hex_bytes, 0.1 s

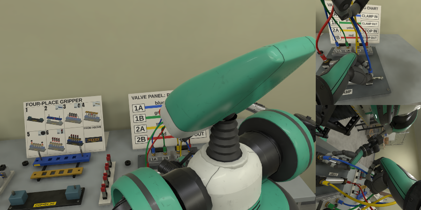R 56 561 814, -62 75 24, -36 0 -93, 0, tips 19 44 107, 20 59 108, 6 45 63, -10 43 56, -22 42 51. L 108 713 775, 62 77 16, 25 1 -97, 1, tips 15 -36 124, 16 -61 125, 6 -45 63, -10 -43 56, -22 -42 51. Base. Camera 1673, -3 45 89, 100 6 0

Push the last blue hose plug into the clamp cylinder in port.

800800800800800800FFF8008008008008008008008008008008008008008008008008008008147CA811FE9800800800800800800800800800800800800800800800800800800
